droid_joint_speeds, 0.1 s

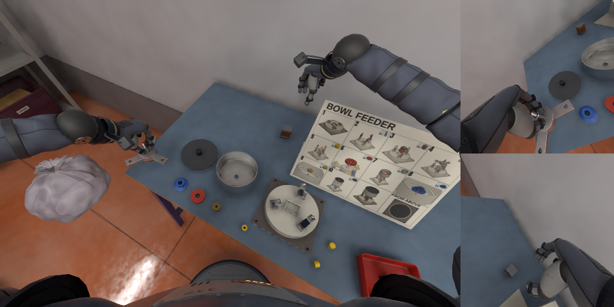R joints 74 46 -71 88 55 -69 42, 659 -252 254, -1 0 -100, 100 1 -1, 47, tips 15 16 124, 23 77 125, 6 77 126, -10 40 66, -21 39 59. L joints 93 70 -114 118 57 -40 40, 496 270 177, 0 0 -100, -92 39 0, 6, tips 15 -34 124, 24 -55 125, 6 -56 125, -10 -43 56, -22 -42 51. Torso joints 798. Base. Head 0 55. Camera 123 1 679, 57 0 -82, 0 -100 0

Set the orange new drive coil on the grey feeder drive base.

[-0.35, -0.25, -0.08, -0.36, -0.46, 0.23, 0.47, 0.51, 0.000, 0.000, 0.000, 0.000, 0.000, 0.000, 0.000, 0.000, 0.000, 0.000, 0.000, 0.000, 0.000, 0.000, 0.000, 0.00, 0.00, 0.00, 0.00, 0.00, 0.00, -0.01, 1.00, 0.000, 0.000, 0.000, 0.000, 0.000, 0.000, 0.000, 0.000, 0.000, 0.000, 0.000, 0.000, 0.000, 0.000, 0.000, 0.000, 0.000, 0.000, 0.00, 0.00, 0.00]
